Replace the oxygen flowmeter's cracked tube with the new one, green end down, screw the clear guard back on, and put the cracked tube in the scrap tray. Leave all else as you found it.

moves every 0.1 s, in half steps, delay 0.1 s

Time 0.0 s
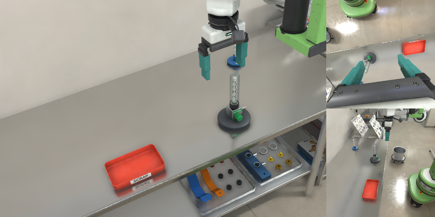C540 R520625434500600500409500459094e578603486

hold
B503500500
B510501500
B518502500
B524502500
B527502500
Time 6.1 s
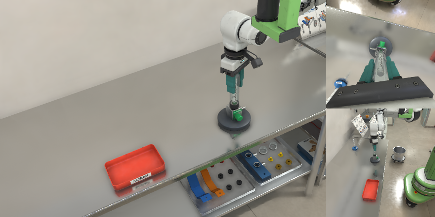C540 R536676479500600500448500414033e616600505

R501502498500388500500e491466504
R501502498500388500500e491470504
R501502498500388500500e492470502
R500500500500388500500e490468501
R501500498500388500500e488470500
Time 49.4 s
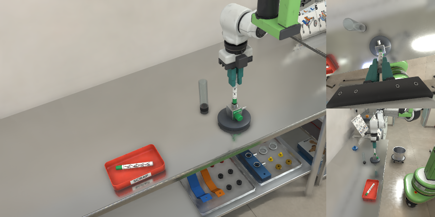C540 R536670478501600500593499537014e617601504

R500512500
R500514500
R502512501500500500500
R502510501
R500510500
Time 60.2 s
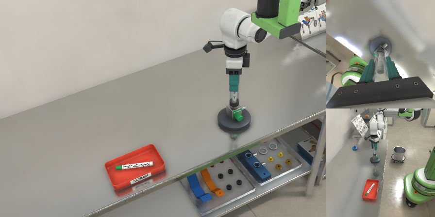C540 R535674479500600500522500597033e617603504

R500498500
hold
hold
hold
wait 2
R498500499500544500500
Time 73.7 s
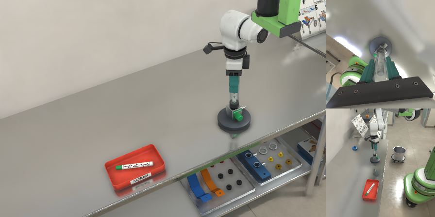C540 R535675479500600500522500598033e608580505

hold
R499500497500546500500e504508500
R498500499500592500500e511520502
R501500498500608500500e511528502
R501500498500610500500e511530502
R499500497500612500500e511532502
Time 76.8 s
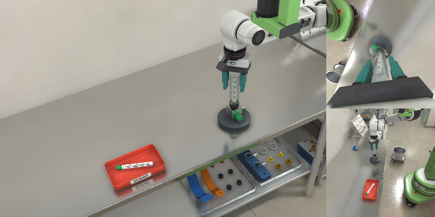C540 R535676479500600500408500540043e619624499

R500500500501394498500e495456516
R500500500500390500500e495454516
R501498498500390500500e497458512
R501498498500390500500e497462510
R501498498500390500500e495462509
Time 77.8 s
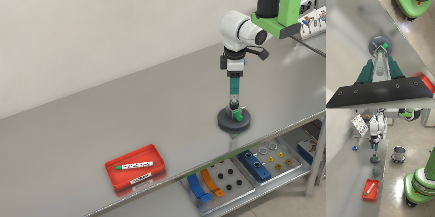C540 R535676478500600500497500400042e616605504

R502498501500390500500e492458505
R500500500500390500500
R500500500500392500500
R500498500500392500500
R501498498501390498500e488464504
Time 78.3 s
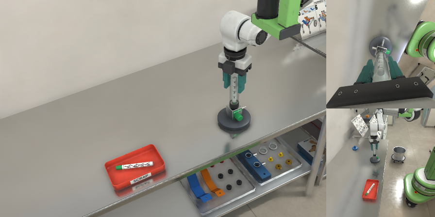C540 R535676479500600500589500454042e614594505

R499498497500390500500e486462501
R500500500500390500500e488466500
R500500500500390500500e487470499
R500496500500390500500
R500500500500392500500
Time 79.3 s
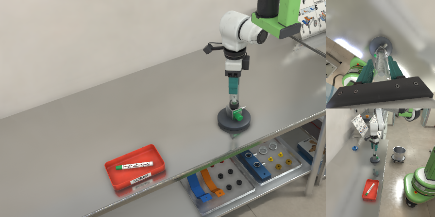C540 R535675479500600501524499597042e608580505

R498500499500500500482
R500500500
hold
hold
hold
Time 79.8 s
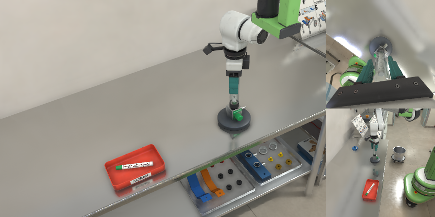C540 R535675479500600501522499598035e608580505

hold
hold
hold
R499500497500546500500e502506501
R499500497500592500500e508518502
R500500496500610500500e512530503
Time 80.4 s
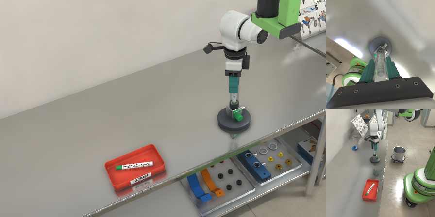C540 R535675479500600501543500590033e609582506

R500500496500612500500e515534502
R500502496499612502500e512534500
R500502496499612502500e510534499
R499504497499612502500e513536501
R499504497499612502500e512540500
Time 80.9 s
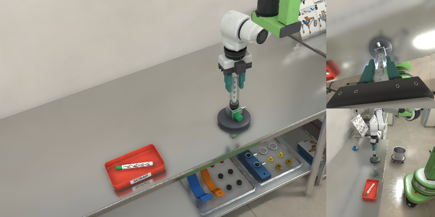C540 R535675479500600501598500519033e612588506

R498504496499612502500e508540498
R498506496499614502500e511540497
R498506496500614500500
R498506496502612501500
R498506496502612501500
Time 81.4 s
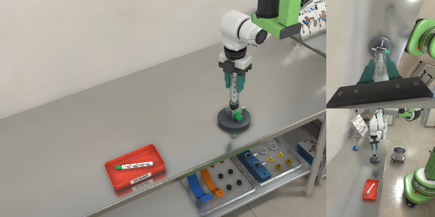C540 R536676479501600500558500419033e615599505

R497508498499612502500
R497508498501612503500e507542492
R497508498502612501500e504540493
R496508500500612500500e505544491
R496508500502608501500e503544490
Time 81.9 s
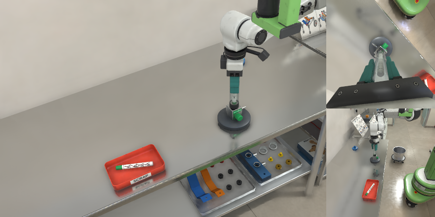C540 R536676479500600500460500408033e618610503

R497508501502584501500
R496508502502556501500
R496508502502542501500
R496508502502538501500
R497506501502534501500
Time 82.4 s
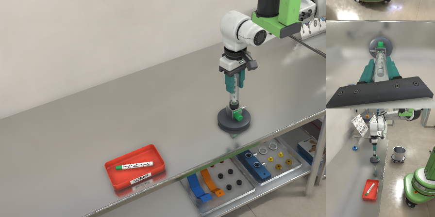C540 R536676478500600500414500448033e618616501

R497506501502530501500
R497506501502526501500e498508499
R497506501502522501500
R497506501500514500500
R497506501500508500500
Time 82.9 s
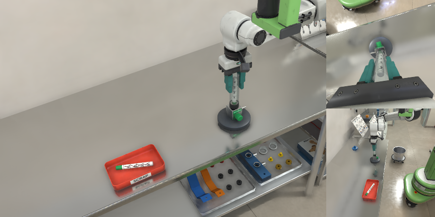C540 R535676478500600500405500468033e618618501

R497506501500506500500
hold
R497506501500504500500
hold
hold
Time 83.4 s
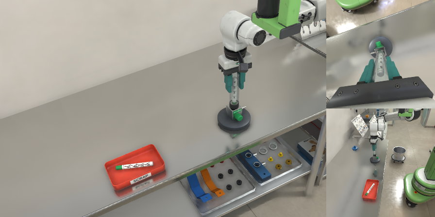C540 R535676479500600500404500471033e618618501

R500500500500500500500
hold
hold
hold
R500500500500500500514
R500500500500500500513
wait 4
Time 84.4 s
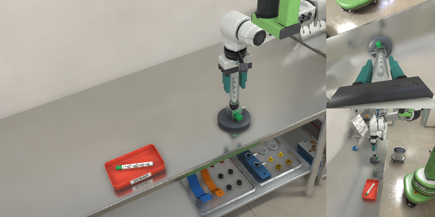C540 R535676479500600500404500471046e618618501

R498492499500502500540
R498472499500502500540
R498446499500502500540
R498418496500502500540
R498400496500500500539e488436516
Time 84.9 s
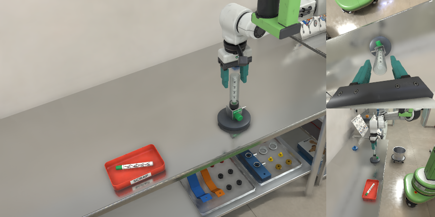C540 R535665478500600500404500472065e617613503

R498398499e489430514
R500408500e492430509
R499430502e499426506
R499456502e502434504
R500482500e502464501
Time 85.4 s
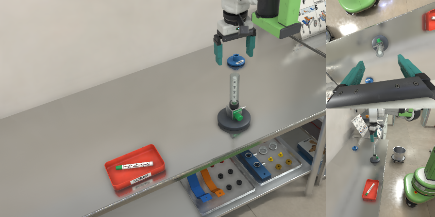C540 R535645478500600501404500472094e616597505

R500494500
hold
hold
hold
hold
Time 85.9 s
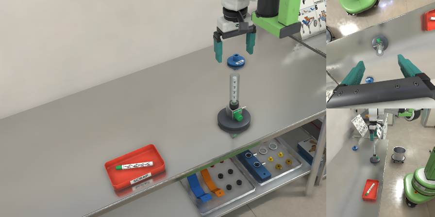C540 R535643478500600500404500472094e616592505

hold
hold
hold
hold
hold
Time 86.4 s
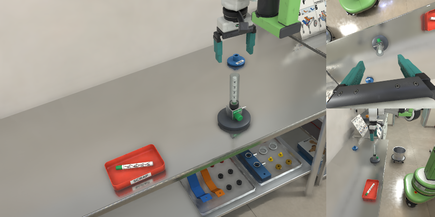C540 R535643478500600500404500472094e616592505

done
